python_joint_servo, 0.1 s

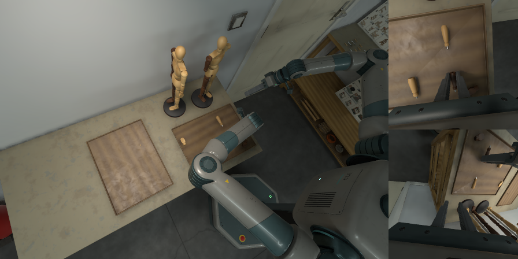R joints 93 69 -105 119 -99 49 -110, 588 -306 142, 36 35 -86, 21 87 45, 31. L joints 83 6 -104 103 -104 76 81, 493 -86 35, 6 -2 -100, -33 -94 0, 18. Torso joints 739. Base. Camera 530 405 1028, 14 -35 -93, -73 -66 14
right.servo_j([1.629, 1.200, -1.837, 2.076, -1.736, 0.847, -1.921])
right.gripper.move(0.031)
left.servo_j([1.454, 0.097, -1.823, 1.796, -1.813, 1.330, 1.415])
left.gripper.move(0.018)
torso.move(0.739)
base.move(0.000, 0.000, 0.000)

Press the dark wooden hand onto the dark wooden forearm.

right.servo_j([1.688, 1.098, -1.810, 2.181, -1.751, 1.051, -1.498])
left.servo_j([1.519, 0.127, -1.772, 1.852, -1.743, 1.374, 1.416])
left.gripper.move(0.000)
